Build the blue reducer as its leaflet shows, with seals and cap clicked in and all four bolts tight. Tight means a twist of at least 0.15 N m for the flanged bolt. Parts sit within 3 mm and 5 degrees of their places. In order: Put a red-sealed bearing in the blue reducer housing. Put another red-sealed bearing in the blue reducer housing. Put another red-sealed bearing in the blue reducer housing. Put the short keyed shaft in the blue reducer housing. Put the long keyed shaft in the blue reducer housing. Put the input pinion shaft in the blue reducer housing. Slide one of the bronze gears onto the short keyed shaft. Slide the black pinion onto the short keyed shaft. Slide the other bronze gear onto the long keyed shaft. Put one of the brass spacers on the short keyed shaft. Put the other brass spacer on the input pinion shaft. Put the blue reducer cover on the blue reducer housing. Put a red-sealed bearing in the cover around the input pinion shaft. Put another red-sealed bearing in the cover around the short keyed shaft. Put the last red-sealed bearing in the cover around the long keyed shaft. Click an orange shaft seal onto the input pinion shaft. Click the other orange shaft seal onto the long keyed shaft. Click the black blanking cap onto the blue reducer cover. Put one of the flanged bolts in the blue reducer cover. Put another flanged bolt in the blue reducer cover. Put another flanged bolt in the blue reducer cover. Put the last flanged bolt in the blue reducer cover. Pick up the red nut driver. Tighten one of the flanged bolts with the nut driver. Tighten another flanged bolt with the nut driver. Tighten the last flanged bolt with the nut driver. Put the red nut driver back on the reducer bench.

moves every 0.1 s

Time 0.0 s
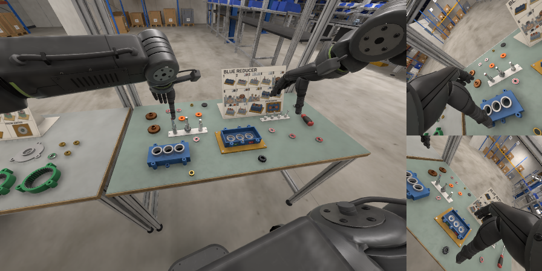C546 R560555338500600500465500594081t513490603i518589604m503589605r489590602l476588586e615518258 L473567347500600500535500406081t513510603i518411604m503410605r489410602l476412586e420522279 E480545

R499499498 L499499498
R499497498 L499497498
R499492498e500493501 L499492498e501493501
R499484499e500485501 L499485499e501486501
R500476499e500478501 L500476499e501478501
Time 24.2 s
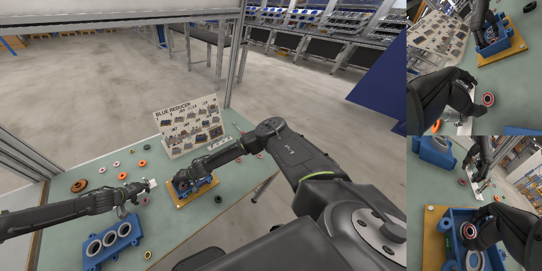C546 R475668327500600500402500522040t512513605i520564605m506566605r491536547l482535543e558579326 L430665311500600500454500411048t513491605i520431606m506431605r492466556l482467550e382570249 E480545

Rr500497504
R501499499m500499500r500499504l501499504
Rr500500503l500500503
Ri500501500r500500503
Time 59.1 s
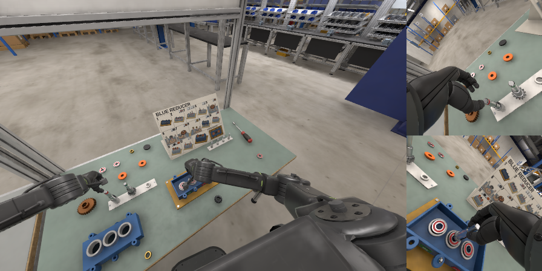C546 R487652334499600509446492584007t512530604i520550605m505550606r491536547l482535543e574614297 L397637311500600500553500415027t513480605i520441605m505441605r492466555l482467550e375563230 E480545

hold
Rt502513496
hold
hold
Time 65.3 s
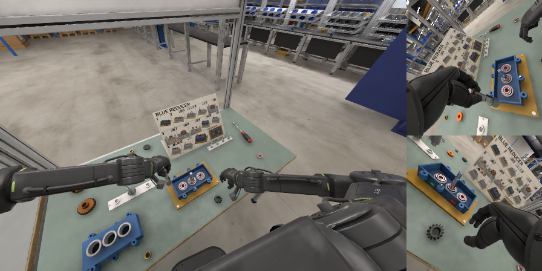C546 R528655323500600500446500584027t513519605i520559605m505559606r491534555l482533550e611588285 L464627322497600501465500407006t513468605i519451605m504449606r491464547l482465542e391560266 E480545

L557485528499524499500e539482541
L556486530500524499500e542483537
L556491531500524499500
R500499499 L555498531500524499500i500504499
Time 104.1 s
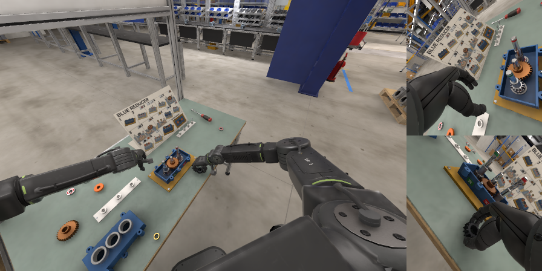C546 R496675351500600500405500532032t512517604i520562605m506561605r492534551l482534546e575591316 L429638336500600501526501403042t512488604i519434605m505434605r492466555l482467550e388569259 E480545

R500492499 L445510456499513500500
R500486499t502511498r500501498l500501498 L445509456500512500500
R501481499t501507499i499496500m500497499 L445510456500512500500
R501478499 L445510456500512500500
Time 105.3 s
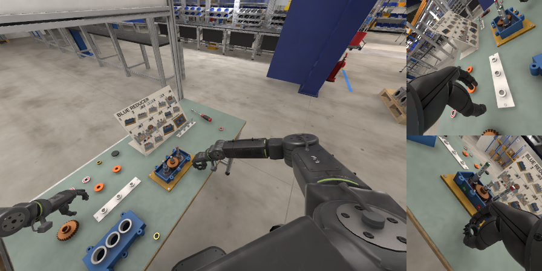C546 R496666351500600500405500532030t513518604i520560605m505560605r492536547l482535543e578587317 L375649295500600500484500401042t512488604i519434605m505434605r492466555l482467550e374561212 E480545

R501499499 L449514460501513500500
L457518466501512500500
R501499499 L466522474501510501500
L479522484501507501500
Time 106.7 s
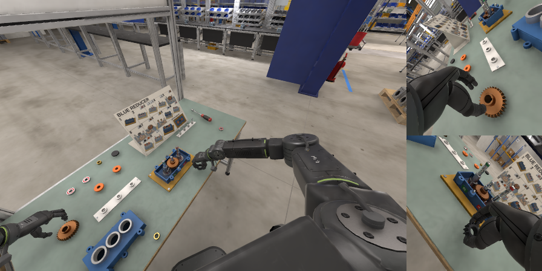C546 R497666352500600500405500532029t513518605i520560605m505560605r492536547l482535543e578587317 L357660281500600500468500405042t512488604i519434605m505434605r492466555l482467550e375568210 E480545

hold
R501499500
R501499500
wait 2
R491492501
R480484502500501500500
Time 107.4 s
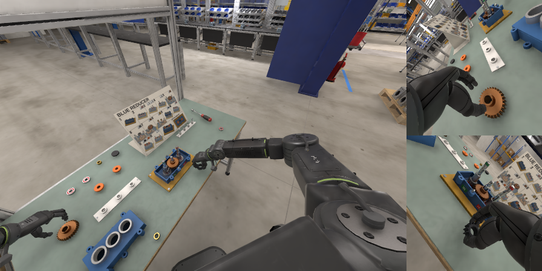C546 R496666352500600500405500532029t513518605i520560605m505560605r492536547l482535543e578587318 L357660281500600500468500405042t512488604i519434605m505434605r492466555l482467550e375568210 E480545

R466474505500503500500
R456467506500504500500
R449462507500504500500m500493497
R447461508501504501500
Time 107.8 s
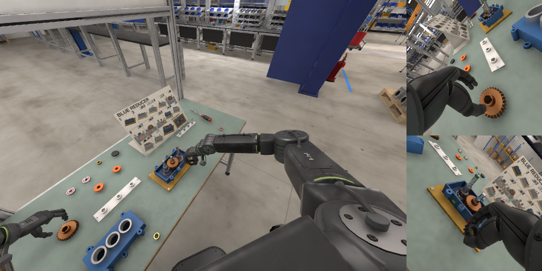C546 R483656354500600500406500535029t513518605i520560605m505560605r492536547l482535543e570586321 L357660281500600500468500405042t512488604i519434605m505434605r492466555l482467550e375568210 E480545

R446461508501504501500
R447464507500504501500
R451471507e455490509
R458482505500503500500
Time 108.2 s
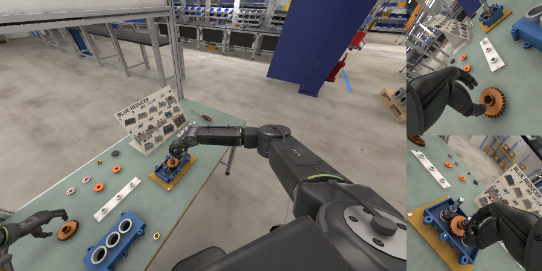C546 R468646356500600500408500538029t513518605i520560605m505560605r492536547l482535543e556583325 L358660281500600500468500405042t512488604i519434605m505434605r492466555l482467550e375568210 E480545

R471494504
R484503502
R495506500 L502499500
hold
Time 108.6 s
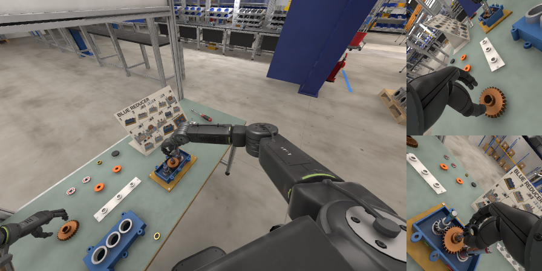C546 R458645358500600500409500540029t513518605i520560605m505560605r492536547l482535543e549583325 L358660281500600500468500405042t512488604i519434605m505434605r492466555l482467550e375568210 E480545

R501502499
hold
hold
R501499499
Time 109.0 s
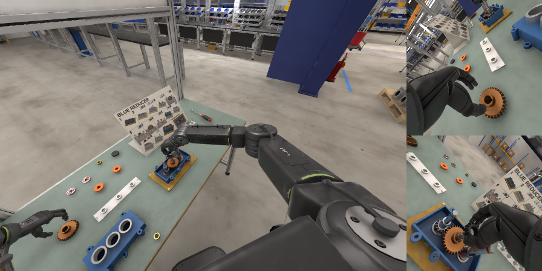C546 R458645358500600500409500540029t513518605i520560605m505560605r492536547l482535543e548583325 L358660281500600500468500405042t512488604i519434605m505434605r492466555l482467550e375568211 E480545

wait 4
R502498499 L501499499
hold
hold
R502499499
hold
hold
R501505498499500498500
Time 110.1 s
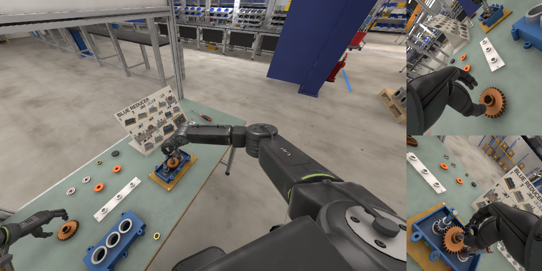C546 R458645358500600500409500540029t513518605i520560605m505560605r492536547l482535543e548583325 L358660281500600500468500405042t512488604i519434605m505434605r492466555l482467550e375568210 E480545

R501510497498500496500
R501511497
R501509499498501498500
R501506499
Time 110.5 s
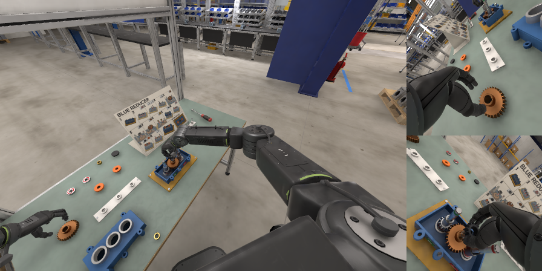C546 R458649357504600497409504541029t513518605i520560605m505560605r492536547l482535543e546584325 L358660281500600500468500405042t512488604i519434605m505434605r492466555l482467550e375568210 E480545

R502507499
R502513499
R502519499
R501518499
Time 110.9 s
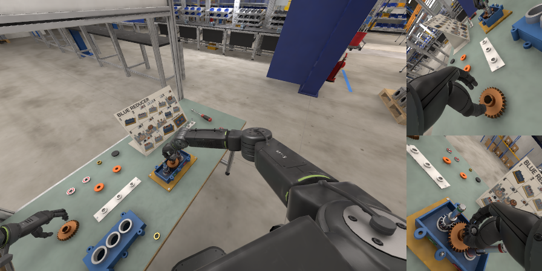C546 R458654357504600497409505541029t513518605i520560605m505560605r492536547l482535543e545586324 L358660281500600500468500405042t512488604i519434605m505434605r492466555l482467550e375568210 E480545

R501513499
R501508499
R502505499
R502503499
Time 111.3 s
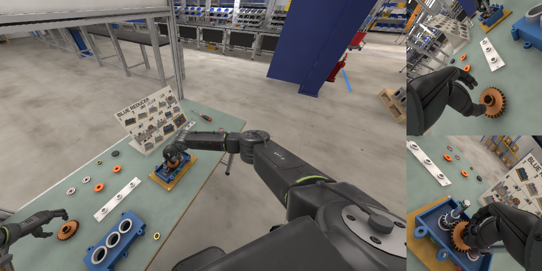C546 R458657357504600497409504541029t513518605i520560605m505560605r492536547l482535543e544588323 L358660281500600500468500405042t512488604i519434605m505434605r492466555l482467550e375568211 E480545

hold
hold
R502503499
R502505499
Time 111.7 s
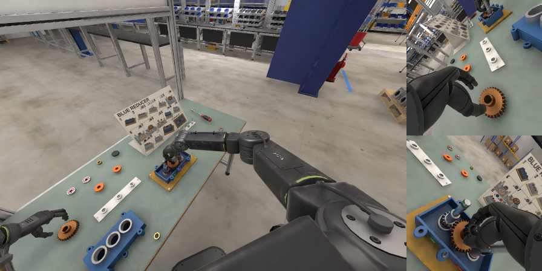C546 R458657358504600497409504541029t513518605i520560605m505560604r492536547l482535543e544588323 L358660281500600500468500405042t512488604i519434605m505434605r492466555l482467550e375568211 E480545

R502506499
R502506499
R502505499t498512497m500494499
hold
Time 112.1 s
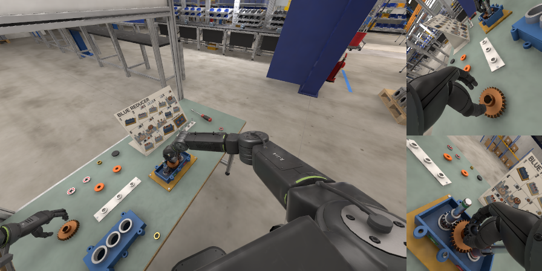C546 R458658358503600497409504541029t513518605i520560605m505559604r492536547l482535543e543589323 L358660281500600501468500405042t512488604i519434605m505434605r492466555l482467550e375568211 E480545

hold
hold
R502501499
R502499499500501500500
R502498499500506500500
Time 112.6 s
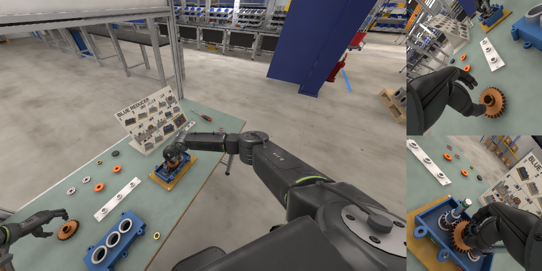C546 R458658358504600497409504542029t513518604i520560605m505560605r492536547l482535543e543589323 L358660281500600500468500405042t512488604i519434605m505434605r492466555l482467550e375568211 E480545

R502498499500512500500
R502498499500511500500e500499500
hold
hold
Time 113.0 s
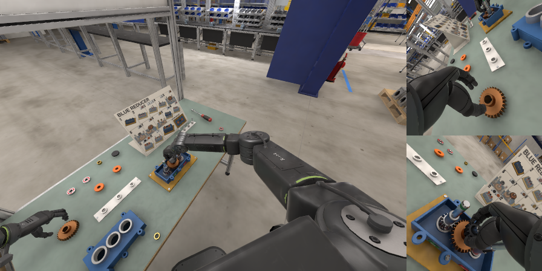C546 R458657357503600497414504551029t512518604i520560605m505560605r492536547l482535543e544589322 L358660281500600500468500405042t512488604i519434605m505434605r492466555l482467550e375568211 E480545

hold
hold
hold
R503499500498501505500
R503499501497502508500
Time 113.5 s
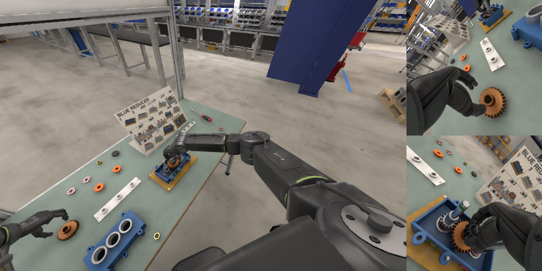C546 R458657357501600496414503552029t512518604i520560605m505560605r492536547l482535543e544589322 L358660281500600500468500405042t512488604i519434605m505434605r492466555l482467550e375568211 E480545

R503499500496502508500
R503500500
R502502499
R502504499t501512498
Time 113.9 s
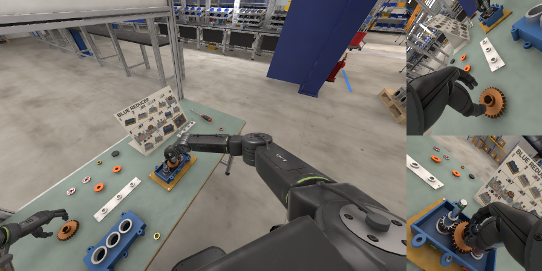C546 R458658358495600493415500553029t512518604i520560605m505560605r492536547l482535543e546590322 L358660281500600500468500405042t512488604i519434605m505434605r492466555l482467550e375568211 E480545

R501505499
R502504499
hold
R502501499
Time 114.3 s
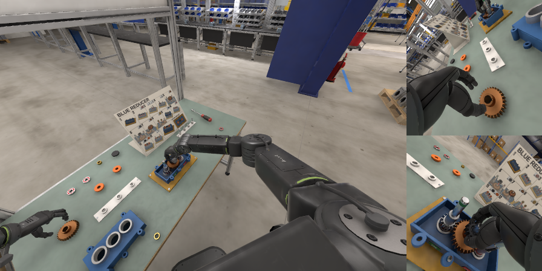C546 R458659358495600493415500553029t512518605i520560605m505560605r492536547l482535543e546591321 L358660281500600500468500405042t512488604i519434605m505434605r492466555l482467550e375568211 E480545

hold
hold
R501500499500501500500t501509498i499495499m500495498 L502508498
Rt500503500i500498500m500498500 L503517498
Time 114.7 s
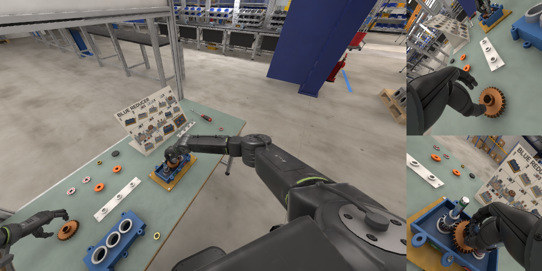C546 R458659358495600493415500553029t512518605i520560605m505560605r492536547l482535543e546591322 L358662281500600500468500405042t512488604i519434605m505434605r492466555l482467550e375568211 E480545

Rt500499500i500501500m500501500 L503524498e503520509
R502497499t500499500i500502500m500502500 L502525498e504524508
R502487499500499500500t500499500i500502500m500502500 L502522499e505522506
R501473499t500501500i499500500m500499500 L502517499500500500500t500497500i501502500m500502500
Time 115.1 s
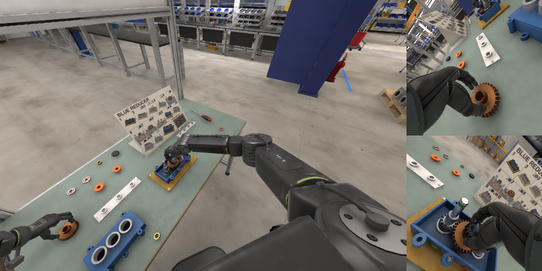C546 R458657357495600493415500553034t512516605i520562605m505563605r492536547l482535543e546591321 L358670281500600500468500405042t512488604i519434605m505434605r492466555l482467550e376574213 E480545

R501456496501499500500t500498500i500502500m500502500 L502510499t500491500i501508500m500508500
R501447490501498500500m500502500e513475511 Lt500488500i500511500m500512500
R500451475501497500500m500501500r500500501l500498502 Lt500489500i500511500m500512500
R498463459501496500500r500498505l500498504 Lt500488500i500511500m500511500
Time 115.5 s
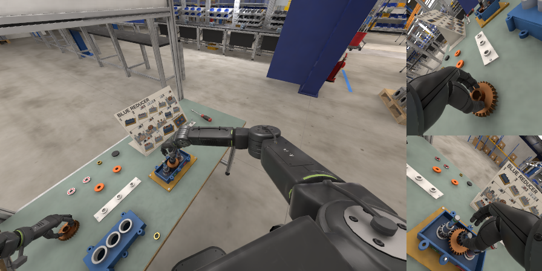C546 R458642353496600495414499551037t512514605i520564605m505564605r492536548l482534544e550584325 L358671281500600500468500405024t512481605i520444605m505444606r492466555l482467550e376577214 E480545

R497481444501495499500t501500500r500499504 Lt501494499i499500500m500501499
R497496436501495499500r500499505 Lt502481494i498504498m500506496r500500498l501500498
R496507432501495499500r500499504l501500501 Lt504469487i498510495m500511493
R496513431501495499500t500501500l501500501e498518493 Lt504468487i498513495m499513494r500500498l501500498
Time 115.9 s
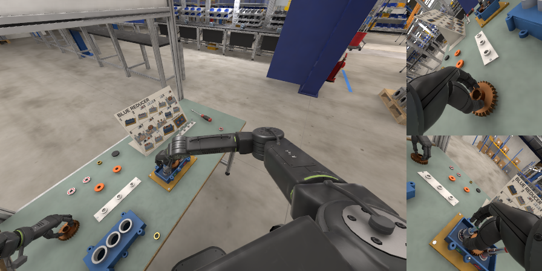C546 R456641333497600496412499547037t513514605i520564605m505563605r492534554l482533547e554586324 L358671281500600500468500405022t512479604i520444605m505445605r492466553l483467548e377577214 E480545

R496517431501495499500r500500502l500500501e494520491 Lt504468487i498516495m499516494r500500498l500500498
R497518431501494499500l500500501e491522490 Lr500500498l500500498
R497518432501494499500r500500501l500500501e488524487 L502498501m500516493r500500498l500500498
R497518432501495499500l500500501e486526485 L502494500r500500498l500500498e500500496
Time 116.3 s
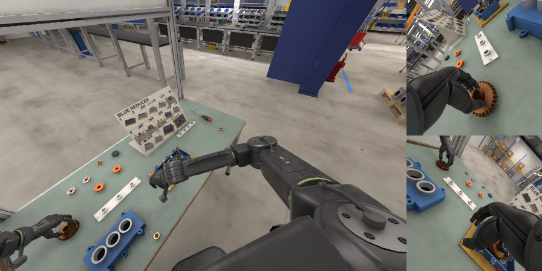C546 R455647311498600498409499541036t513515605i520564605m505563605r492534555l482533548e551593321 L358671281500600500468500405021t512479604i520445605m504446605r492466551l482467546e377577214 E480545

R497518432501495500500l500500502e483527483 L501487500
R497518431501495500500e481527481 L501480499r500500498l500499498
R498520432501495500500e479528479 L502475499
R498522435501495499500 L502474499
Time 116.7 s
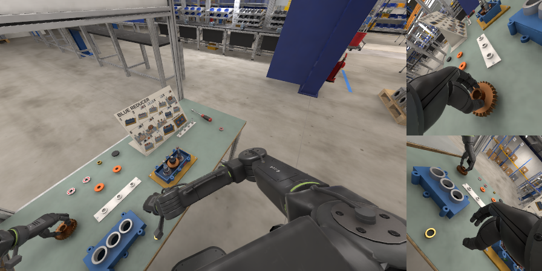C546 R454653289499600499407499536036t513515605i520564605m505563605r492534556l482533550e546602315 L359666281500600500468500405021t513479604i520445605m505446605r492466549l482466544e377574211 E480545

R499526445501495499500 L502481499m500515493r499499499l500499499
R499528458501496499500
R500526474
R500521486
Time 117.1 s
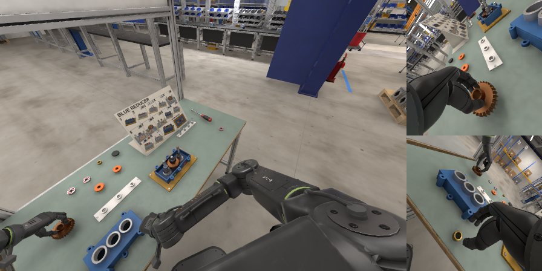C546 R453662276500600500405500532036t513515605i520564605m505563605r492534556l482533550e541610308 L358663281500600500468500405021t513479604i520445605m505446605r491465548l482465543e376571210 E480545

R501513494500499500500 Lt503468486i498516494r500499499
R502507498
hold
hold
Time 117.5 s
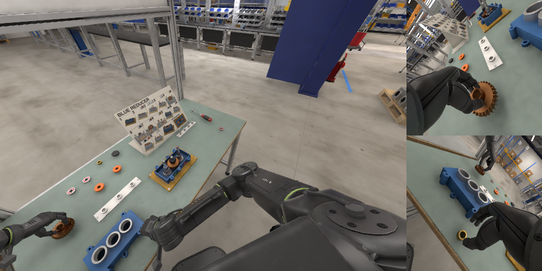C546 R453664275500600500405500532036t513515605i520564605m505563605r492534556l482533550e541611306 L358663281500600500468500405021t513479604i521445605m505445605r491465547l482465543e376571210 E480545

hold
L511494508500499500500
L522490517500498500500
L537485528500497500500
L546482536500496500500
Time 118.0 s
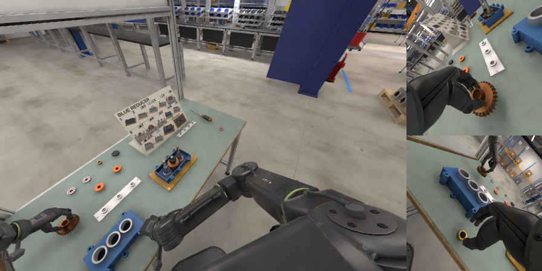C546 R453665276500600500405500532036t513515605i520564605m505563605r492534556l482533550e541611306 L364661285500600500470500405021t512479604i521445605m505445605r491465547l482465543e376570210 E480545

L552480541500495500500
L555479543501495500500e497490528
L556478544501495500500e498489531
L556478544501495500500
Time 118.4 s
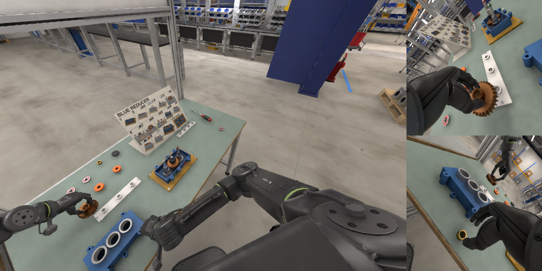C546 R453664276500600500405500532036t513515605i520564605m505563605r492534556l482533550e541611306 L380656299500600500475500403021t512479604i521445605m505445605r491465547l482465543e375567217 E480545

R501499499 L556478543500495499500
L556479543500495499500
L555479543501495500500
L555479544501495500500
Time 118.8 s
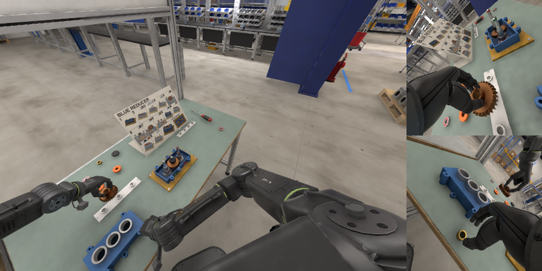C546 R453665275500600500405500532036t513515605i520564605m505563605r492534556l482533550e541611306 L398650313500600499480499402021t512479604i521445605m505445605r491465547l482465543e376568229 E480545

L555479544501494500500
L555479543501494500500
L555479543501495500500t503469487r500499500e518507548
L556479543501495500500e522505551
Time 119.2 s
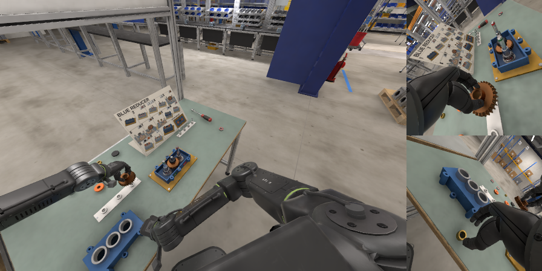C546 R453665275500600500405500532036t513515605i520564605m505563605r492534556l482533550e541611306 L415644328500600500486500401021t512479604i521445605m505445605r492464547l482465543e380572242 E480545

L556478543501495500500e526503553
L555478543500495500500e530503552
L555479543500495500500e534502551
L555479543500495500500e539501551
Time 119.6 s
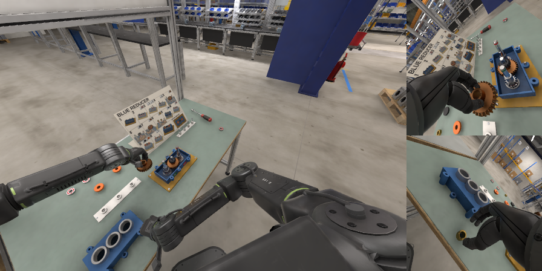C546 R453665275500600500405500532036t513515605i520564605m505563605r492534556l482533550e540611305 L432638342501600499491499400021t512479604i521445605m505445605r492464547l482465543e389573259 E480545

L556479542501495500500e543499550
L556479542501495501500e547498548
L556480542501495501500e551497545
L554483542501495500500e555497542
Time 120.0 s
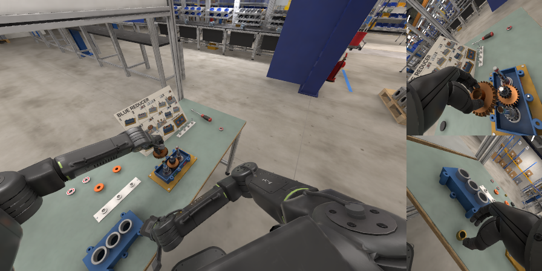C546 R453665275500600500405500532036t513515605i520564605m505563605r492534556l482533550e540611305 L448633355500600499497499400021t512479604i521445605m505445605r492464547l482465543e403572275 E480545

L549490538501496500500
L542497532501497500500
L529505521501497500500
L516509511
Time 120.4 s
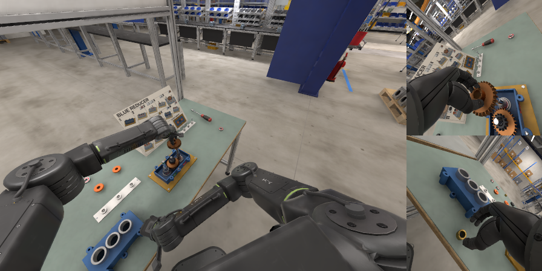C546 R453665275500600500405500532036t513515605i520564605m505563605r492534556l482533550e540611305 L464631368500600499502499400021t512479604i521445605m505445605r492464547l482465543e419573285 E480545

L506508503
L501505500
hold
hold
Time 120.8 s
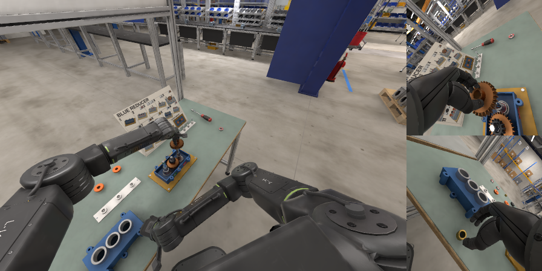C546 R453665275500600500405500532036t513515605i520564605m505563605r492534556l482533550e540611305 L466634370500600500503500400021t512479604i521445605m505445605r492464547l482465543e422574286 E480545

hold
hold
hold
Li497517493
L499497497
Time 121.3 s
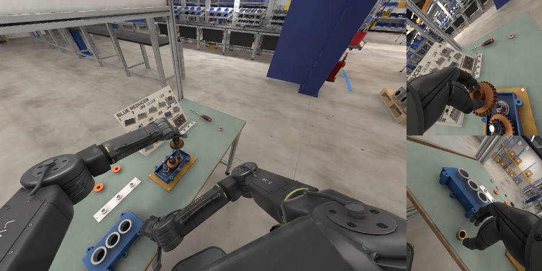C546 R453665275500600500405500532036t513515605i520564605m505563605r492534556l482533550e540611305 L466634370500600500503500400021t512479604i521445605m505445605r492464547l482465543e422575285 E480545

hold
L499497497
hold
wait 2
L500501497500498501500
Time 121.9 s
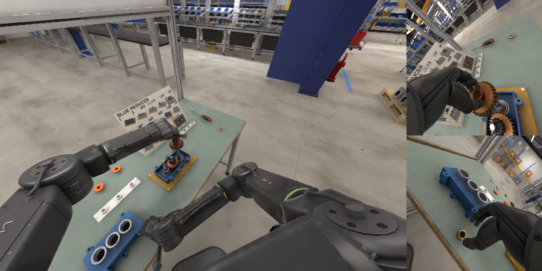C546 R453665275500600500405500532036t513515605i520564605m505563605r492534556l482533550e540611305 L465634369500600500503500400021t512479604i521446605m505445605r492464547l482465543e422574285 E480545

L499505496501496502500
L500509495
L500511496
L500516498
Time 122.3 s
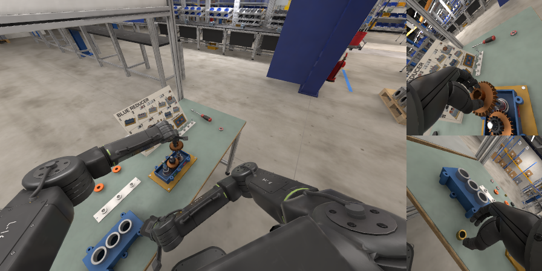C546 R453665275500600500405500532036t513515605i520564605m505563605r492534556l482533550e540611305 L465637368499600501506501400021t512479604i521446605m505445605r492464547l482465543e422576285 E480545

L500521499
L500526498
L500527498e511513500
L500521498e509509500
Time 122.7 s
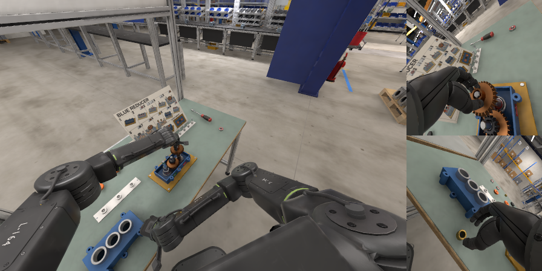C546 R453665275500600500405500532036t513515605i520564605m505563605r492534556l482533550e540611305 L465645368499600501506501400021t512479604i521446605m505445605r492464547l482465543e425581284 E480545

L500513498e507506501
L500507498e505504501
L500504498
L500502498t505469487i496517493m500516492
